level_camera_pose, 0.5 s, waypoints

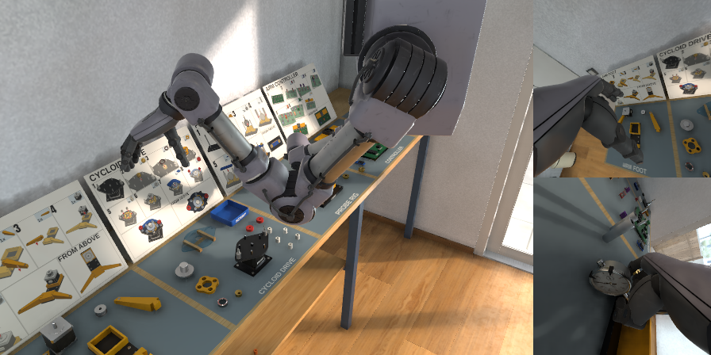R 200 900 1415, 26 93 -24, 68 0 73, 7, tips 16 31 109, 22 63 109, 5 43 74, -11 40 66, -27 38 59. L -249 458 824, 0 100 0, 99 0 -11, 96, tips 15 12 123, 26 -105 124, 5 -106 125, -16 -106 122, -40 -102 103. Base. Camera 911, -2 52 85, 100 3 0
R550725604526593476568500573007t500500500i500500500m500500500r500500500l500500500 L438614456500600500599500489096t500500500i500500500m500500500r500500500l500500500 B500500500

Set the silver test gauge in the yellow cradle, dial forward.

R550725604526593475569500572007
